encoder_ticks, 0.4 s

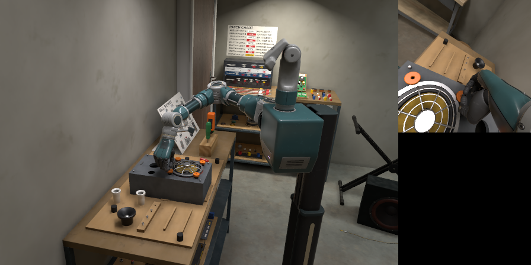R joints 96 63 -107 110 100 -51 -20, 479 -172 145, -10 -11 -99, 46 87 -14, 0, tips 18 35 106, 19 53 108, 6 44 70, -10 41 63, -21 40 57. Torso joints 760. Base. Camera 469 1100 836, -9 -92 -37, -100 8 2
3141,2764,825,3297,3187,1469,1822,0,18,35,106,19,53,108,6,44,70,-10,41,63,-21,40,57,760,0,0,2048

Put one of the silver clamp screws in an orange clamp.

3141,2763,825,3296,3186,1470,1823,3,18,31,107,19,55,108,6,43,70,-10,41,62,-21,40,57,760,0,0,2048
